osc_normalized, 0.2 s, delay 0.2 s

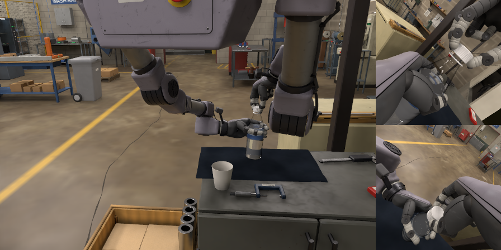R 537 -55 202, -4 8 -100, 80 60 2, 25, tips 15 27 124, 22 67 125, 5 66 125, -12 43 56, -28 40 51. L 526 -82 116, -22 -96 -15, -97 23 0, 23, tips 16 -27 121, 22 -69 124, 5 -62 124, -13 -70 121, -35 -80 109. Base. Camera -510 -259 515, 85 40 -34, 42 -91 -3

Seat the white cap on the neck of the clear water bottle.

[0.000, 0.006, 0.000, 0.000, 0.000, 0.000, 0.80, 0.001, -0.015, 0.007, 0.000, 0.000, 0.000, 0.000, 0.000, 0.000, 0.000, 0.000, 0.000, 0.000, 0.000, 0.000, 0.000, 0.000, 0.000, 0.000, 0.000, 0.000, 0.83, 0.000, 0.000, 0.000, 0.000, 0.000, 0.000, 0.000, 0.000, 0.000, 0.000, 0.000, 0.000, 0.000, 0.000, 0.000, 0.000, 0.000, 0.000]
